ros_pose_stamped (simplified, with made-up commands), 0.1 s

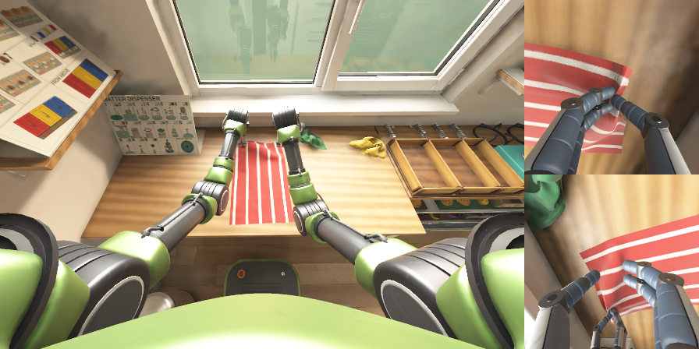R 678 -93 934, 13 -2 -99, -98 14 -14, 32, tips 0 -25 146, 12 24 147, -12 24 147. L 736 103 846, -3 0 -100, 99 10 -3, 0, tips 0 7 145, 12 -4 147, -12 -3 146. Base. Head 0 58. Camera 104 0 1549, 53 0 -85, 0 -100 0
right_pose: {position: {x: 0.6783, y: -0.0926, z: 0.9343}, orientation: {x: -0.652, y: 0.755, z: -0.052, w: 0.044}}
right_gripper: {position: 0.0317}
right_thumb: {thumb_x: 0.0000, thumb_y: -0.0250, thumb_z: 0.1457}
right_index: {index_x: 0.0115, index_y: 0.0237, index_z: 0.1465}
right_middle: {middle_x: -0.0115, middle_y: 0.0239, middle_z: 0.1468}
left_pose: {position: {x: 0.7360, y: 0.1026, z: 0.8464}, orientation: {x: -0.671, y: -0.741, z: 0.011, w: 0.009}}
left_gripper: {position: 0.0000}
left_thumb: {thumb_x: 0.0000, thumb_y: 0.0073, thumb_z: 0.1451}
left_index: {index_x: 0.0115, index_y: -0.0039, index_z: 0.1470}
left_middle: {middle_x: -0.0115, middle_y: -0.0030, middle_z: 0.1465}
base: {forward: 0.0000, left: 0.0000, turn_left: 0.000}
head: {pan: -0.001, tilt: 1.013}

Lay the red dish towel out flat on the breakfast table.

right_gripper: {position: 0.0323}
right_thumb: {thumb_x: 0.0000, thumb_y: -0.0255, thumb_z: 0.1460}
right_index: {index_x: 0.0115, index_y: 0.0240, index_z: 0.1466}
right_middle: {middle_x: -0.0115, middle_y: 0.0243, middle_z: 0.1469}
left_pose: {position: {x: 0.7391, y: 0.1030, z: 0.8368}, orientation: {x: -0.671, y: -0.741, z: 0.010, w: 0.009}}
left_thumb: {thumb_x: 0.0000, thumb_y: -0.0214, thumb_z: 0.1261}
left_index: {index_x: 0.0115, index_y: 0.0213, index_z: 0.1325}
left_middle: {middle_x: -0.0115, middle_y: 0.0208, middle_z: 0.1323}
base: {forward: 0.0000, left: -0.0001, turn_left: 0.000}
